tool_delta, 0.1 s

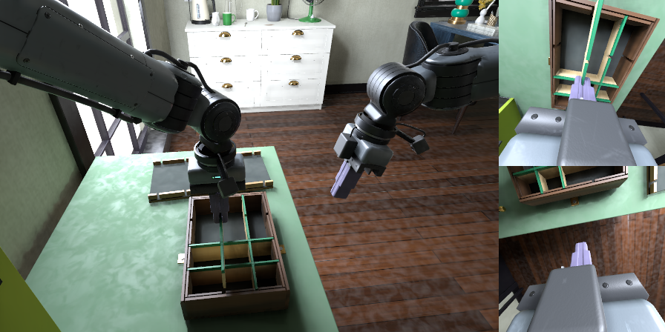R 176 370 447, -25 97 -3, -11 0 99, 0. L -57 406 422, 0 100 0, 99 0 11, 4. Camera 518, 0 57 82, 100 0 0

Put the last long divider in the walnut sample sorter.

R500500500500500500500 L500500504500500500496
